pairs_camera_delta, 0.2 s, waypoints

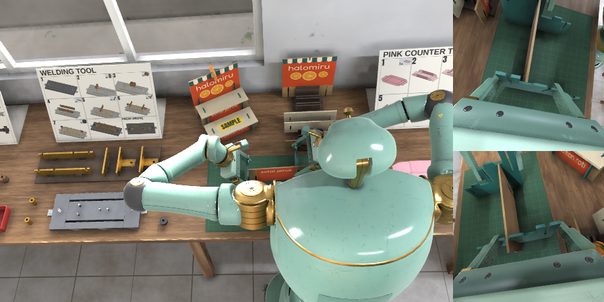R 243 30 1624, -57 43 70, -1 -86 51, 107. L 71 76 1616, 61 42 67, -1 86 -51, 93. Base. Camera 1507, -10 -51 -86

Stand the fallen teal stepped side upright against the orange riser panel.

R: position x=+0 y=+0 z=+0 rotation rx=+0.4 ry=-0.3 rz=+0.2 grip=-22 | L: position x=-2 y=+0 z=+0 rotation rx=+0.2 ry=+0.9 rz=-0.6 grip=-8 | base forward=+0 left=+0 turn_left=+0.0
